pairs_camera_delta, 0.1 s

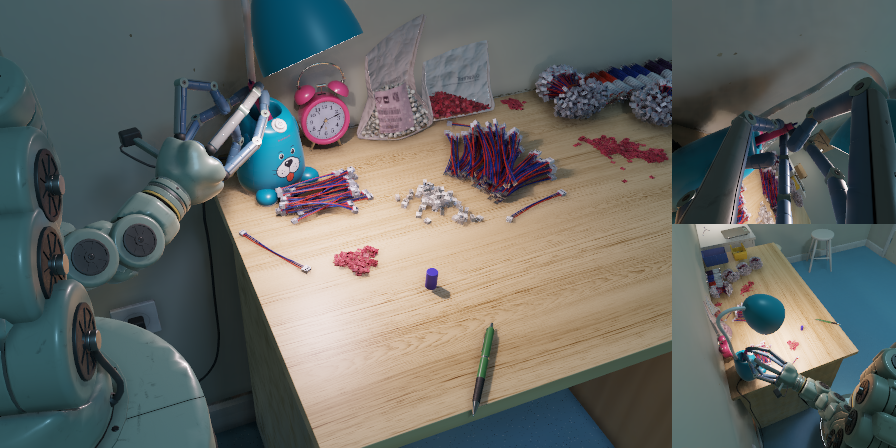R -121 -184 963, 45 -73 51, 85 19 -49, 11, tips 0 -10 193, 15 -5 133, 7 10 196, -7 10 199, -15 -5 133. Camera 634, 0 -77 -63

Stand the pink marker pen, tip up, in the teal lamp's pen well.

position x=-2 y=+12 z=+10 rotation rx=-2.5 ry=-1.7 rz=+0.5 grip=-11 thumb thumb_x=+0 thumb_y=+16 thumb_z=-7 index index_x=+0 index_y=+0 index_z=-1 middle middle_x=-9 middle_y=-14 middle_z=-6 ring ring_x=+5 ring_y=-8 ring_z=-3 little little_x=+0 little_y=+0 little_z=-1
